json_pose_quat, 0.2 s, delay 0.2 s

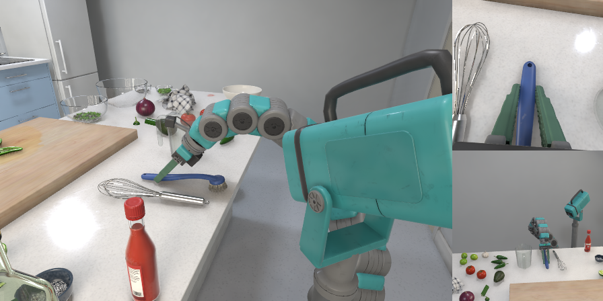R 470 248 928, 45 50 -74, 74 -67 0, 24. Camera -230 435 1332, 79 -44 -42, -48 -88 2
{"arm": {"position": [0.470, 0.248, 0.928], "rotation": [0.146, -0.852, -0.381, -0.329], "gripper": 0.024}}

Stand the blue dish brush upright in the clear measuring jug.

{"arm": {"position": [0.472, 0.244, 0.942], "rotation": [0.143, -0.853, -0.374, -0.335], "gripper": 0.023}}
